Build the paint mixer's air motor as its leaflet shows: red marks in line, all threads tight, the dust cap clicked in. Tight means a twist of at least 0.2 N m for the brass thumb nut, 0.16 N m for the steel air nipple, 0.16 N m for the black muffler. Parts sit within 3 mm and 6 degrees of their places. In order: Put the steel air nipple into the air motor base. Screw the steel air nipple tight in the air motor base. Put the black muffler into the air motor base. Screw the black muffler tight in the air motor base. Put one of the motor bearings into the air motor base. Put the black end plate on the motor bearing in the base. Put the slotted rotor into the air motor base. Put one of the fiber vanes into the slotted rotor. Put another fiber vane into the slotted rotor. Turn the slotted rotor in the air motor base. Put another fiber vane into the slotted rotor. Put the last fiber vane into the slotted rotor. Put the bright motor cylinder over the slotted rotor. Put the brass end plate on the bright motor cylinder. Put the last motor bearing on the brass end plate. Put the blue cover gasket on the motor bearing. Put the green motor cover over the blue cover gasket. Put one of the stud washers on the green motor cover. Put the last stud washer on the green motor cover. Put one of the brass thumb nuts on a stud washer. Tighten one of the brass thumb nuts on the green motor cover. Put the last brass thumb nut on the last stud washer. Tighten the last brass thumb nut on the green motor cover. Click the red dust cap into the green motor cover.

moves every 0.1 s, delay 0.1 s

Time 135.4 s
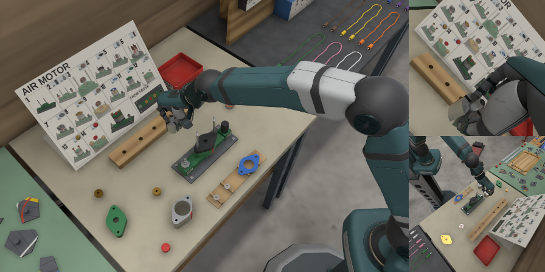C554 R482693402497600502419496558021t516521624i516570626m506545563e574605341

R548494502500506499500
R539513502500505499500
R524529501
R511533500
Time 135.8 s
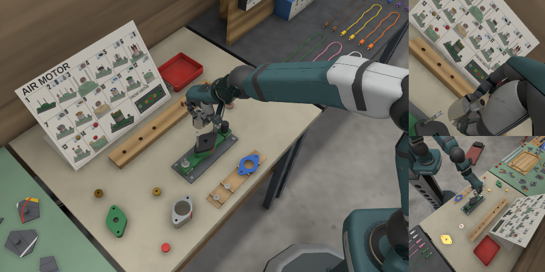C554 R501691403497600503423496564021t515521624i516570626m506545563e586598335

R505525501499501499500
R503516501
R503512500
R501512500
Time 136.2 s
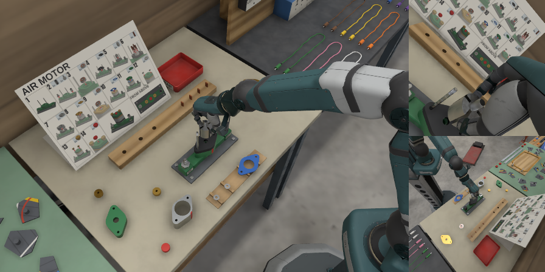C554 R504702403498600502424497565021t515521624i516570626m506545563e584600338

R500511501
R500508502
R500504501
hold
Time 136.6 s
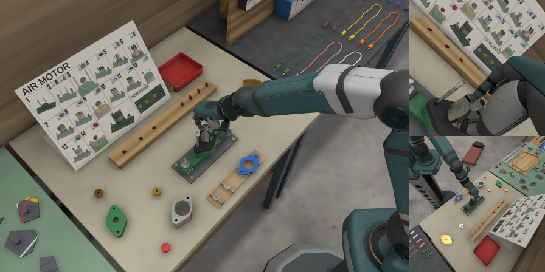C554 R504707403498600502424498565021t516521624i516570626m506545563e582601340

hold
hold
hold
R500500500
R500501499
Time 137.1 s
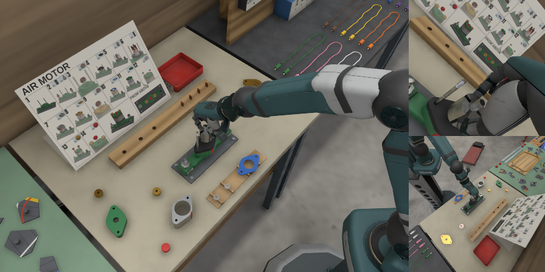C554 R504707403498600502424498565021t516521624i516570626m506545563e582601340

R501502499
R501503499
R501504500
R500506500
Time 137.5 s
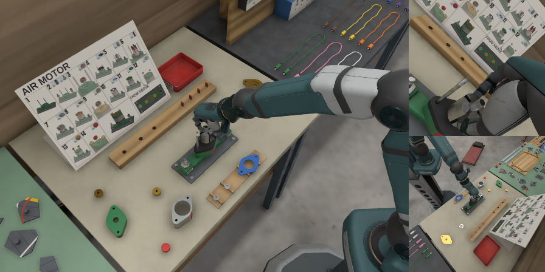C554 R504708403498600502424498565021t516521624i516570626m506545563e581602340

R500507500
R500507500
R500506500501498500500
R500504499506491497500
